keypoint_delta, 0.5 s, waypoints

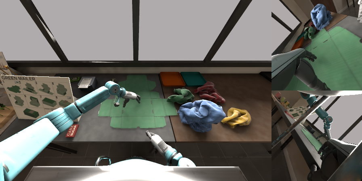R 84 607 141, -29 87 41, -50 -50 71, 28, tips 16 18 106, 16 77 107, 6 44 74. L -30 571 370, 0 100 -1, -94 0 -35, 96, tips 15 12 123, 21 -106 124, 4 -106 126. Base. Head 0 49. Camera 1452, 0 75 66, 100 0 0

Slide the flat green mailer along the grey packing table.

R500500500502502497498498503t500500500i500500500m500500500 L502507512501500501501499501t500500500i500500500m500500499 B500500500 E501500
